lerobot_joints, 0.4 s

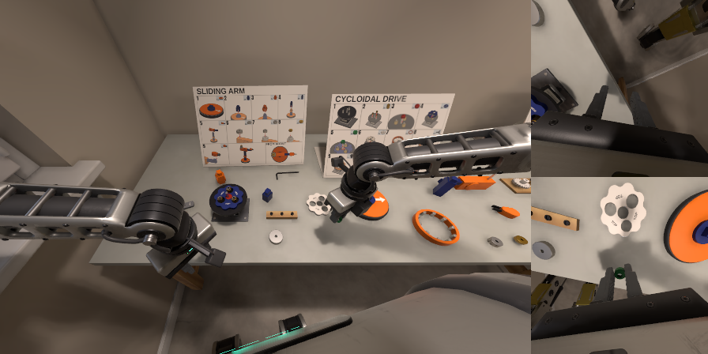R joints 92 72 -121 130 -109 68 48, 304 -278 85, 0 0 -100, 23 -97 0, 19. L joints 83 35 -109 130 -110 76 -46, 280 100 92, 0 0 -100, -59 81 0, 40. Torso joints 460. Base. Head -14 49. Camera 116 -20 531, 64 -16 -75, -25 -97 0
{"right_j1.pos": 92.4, "right_j2.pos": 71.8, "right_j3.pos": -120.8, "right_j4.pos": 129.5, "right_j5.pos": -108.7, "right_j6.pos": 68.1, "right_j7.pos": 47.7, "right_grip.pos": 17, "left_j1.pos": 82.8, "left_j2.pos": 35.2, "left_j3.pos": -109.2, "left_j4.pos": 129.9, "left_j5.pos": -109.9, "left_j6.pos": 76.4, "left_j7.pos": -45.7, "left_grip.pos": 37, "t1.pos": 460.1, "forward.pos": 0.0, "left.pos": 0.0, "turn_left.pos": 0.0, "pan.pos": -14.3, "tilt.pos": 48.7}

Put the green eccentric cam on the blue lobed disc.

{"right_j1.pos": 93.5, "right_j2.pos": 47.5, "right_j3.pos": -114.4, "right_j4.pos": 121.0, "right_j5.pos": -99.8, "right_j6.pos": 70.0, "right_j7.pos": 31.3, "right_grip.pos": 0, "left_j1.pos": 83.1, "left_j2.pos": 35.3, "left_j3.pos": -108.9, "left_j4.pos": 130.2, "left_j5.pos": -109.3, "left_j6.pos": 76.6, "left_j7.pos": -45.8, "left_grip.pos": 37, "t1.pos": 457.0, "forward.pos": 0.0, "left.pos": 0.0, "turn_left.pos": 0.0, "pan.pos": -14.2, "tilt.pos": 48.7}
